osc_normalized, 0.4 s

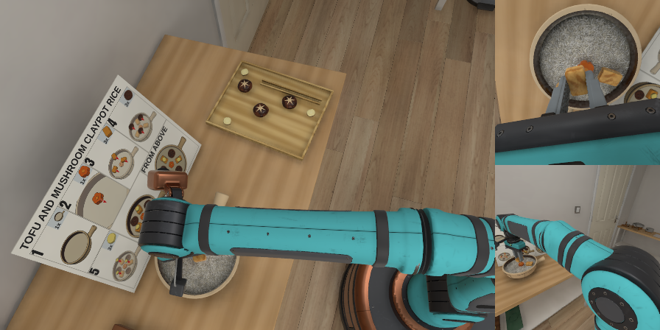R 728 99 120, 0 -1 -100, 90 43 0, 25. Camera 528 192 898, 17 -37 -91, -97 -25 -8

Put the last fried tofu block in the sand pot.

[-0.021, 0.158, -0.187, 0.000, 0.000, -0.013, 0.59]
